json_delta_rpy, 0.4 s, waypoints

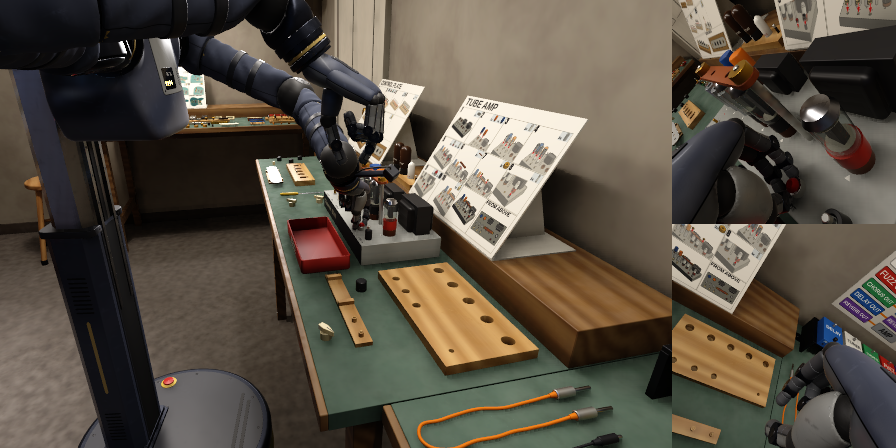R 460 -330 312, 0 0 -100, 100 0 0, 6, tips 15 32 124, 15 62 125, 6 43 74, -10 40 66, -21 39 60. L 511 2 69, 3 10 -99, -34 -93 -11, 0, tips 7 -41 123, 24 -61 125, 5 -51 124, -10 -40 62, -21 -40 56. Base. Camera 401 -915 450, 5 92 -38, 100 -6 0

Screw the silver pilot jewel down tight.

{"right": {"position": {"x": 1.6, "y": -0.3, "z": -0.8}, "rotation": {"roll": 0.0, "pitch": 0.1, "yaw": 0.0}, "thumb": {"thumb_x": 0.0, "thumb_y": -0.1, "thumb_z": 0.0}, "index": {"index_x": -0.2, "index_y": 0.2, "index_z": 0.0}, "middle": {"middle_x": -0.1, "middle_y": 0.1, "middle_z": -0.3}, "ring": {"ring_x": 0.0, "ring_y": 0.1, "ring_z": 0.0}, "little": {"little_x": 0.2, "little_y": 0.0, "little_z": 0.0}}, "left": {"position": {"x": 4.3, "y": -0.7, "z": -0.1}, "rotation": {"roll": -0.3, "pitch": -0.3, "yaw": -37.8}, "thumb": {"thumb_x": 7.0, "thumb_y": -11.6, "thumb_z": -3.9}, "index": {"index_x": -1.7, "index_y": 5.9, "index_z": -2.0}, "middle": {"middle_x": 0.0, "middle_y": 3.7, "middle_z": -1.8}, "ring": {"ring_x": 0.0, "ring_y": 0.0, "ring_z": -3.9}, "little": {"little_x": 0.0, "little_y": 0.0, "little_z": -2.0}}, "base": {"forward": -0.2, "left": 0.0, "turn_left": 0.0}}
